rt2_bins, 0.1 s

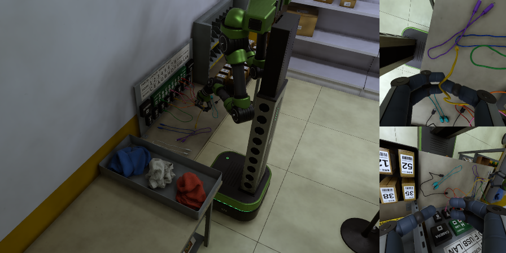R 300 -322 314, 10 46 -88, -24 87 43, 22, tips 0 -20 129, 12 19 131, -12 19 131. L 275 124 151, -3 -2 -100, 98 21 -3, 0, tips 0 4 128, 12 -5 129, -12 -4 130. Base. Camera -432 1627 1490, 35 -66 -67, -88 -48 1

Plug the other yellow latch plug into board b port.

0 128 128 128 128 128 128 209 128 128 128 128 128 128 128 128 128 128 128 128 128 128 128 254 128 128 128 128 128 128 128 128 128 128 128 128
